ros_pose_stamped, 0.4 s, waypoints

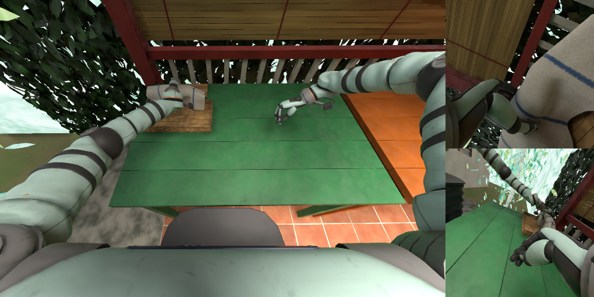R 500 -229 143, -36 22 -91, 27 95 13, 0, tips 12 52 98, 17 33 102, 4 34 100. L 733 244 110, 50 36 -79, -85 1 -53, 54, tips 14 -8 105, 18 -75 106, 3 -74 105. Base. Head 0 55. Camera 105 0 607, 51 0 -86, 0 -100 0
right_pose: {position: {x: 0.5002, y: -0.2292, z: 0.1431}, orientation: {x: -0.122, y: -0.968, z: -0.090, w: 0.198}}
right_gripper: {position: 0.0000}
right_thumb: {thumb_x: 0.0120, thumb_y: 0.0516, thumb_z: 0.0977}
right_index: {index_x: 0.0170, index_y: 0.0334, index_z: 0.1017}
right_middle: {middle_x: 0.0041, middle_y: 0.0339, middle_z: 0.1002}
left_pose: {position: {x: 0.7327, y: 0.2438, z: 0.1098}, orientation: {x: -0.701, y: 0.636, z: -0.068, w: 0.315}}
left_gripper: {position: 0.0538}
left_thumb: {thumb_x: 0.0143, thumb_y: -0.0084, thumb_z: 0.1048}
left_index: {index_x: 0.0181, index_y: -0.0755, index_z: 0.1060}
left_middle: {middle_x: 0.0034, middle_y: -0.0741, middle_z: 0.1053}
base: {forward: 0.0000, left: 0.0000, turn_left: 0.000}
head: {pan: 0.000, tilt: 0.959}

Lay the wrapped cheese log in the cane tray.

right_pose: {position: {x: 0.4993, y: -0.2289, z: 0.1431}, orientation: {x: -0.122, y: -0.968, z: -0.093, w: 0.198}}
right_thumb: {thumb_x: 0.0169, thumb_y: 0.0670, thumb_z: 0.0870}
right_index: {index_x: 0.0154, index_y: 0.0195, index_z: 0.0931}
right_middle: {middle_x: 0.0041, middle_y: 0.0311, middle_z: 0.0986}
left_pose: {position: {x: 0.7260, y: 0.2427, z: 0.0810}, orientation: {x: -0.700, y: 0.636, z: -0.067, w: 0.317}}
left_gripper: {position: 0.0398}
left_thumb: {thumb_x: 0.0151, thumb_y: -0.0426, thumb_z: 0.0957}
left_index: {index_x: 0.0176, index_y: -0.0579, index_z: 0.1051}
left_middle: {middle_x: 0.0034, middle_y: -0.0589, middle_z: 0.1033}
base: {forward: 0.0001, left: 0.0002, turn_left: 0.000}
head: {pan: -0.001, tilt: 0.959}
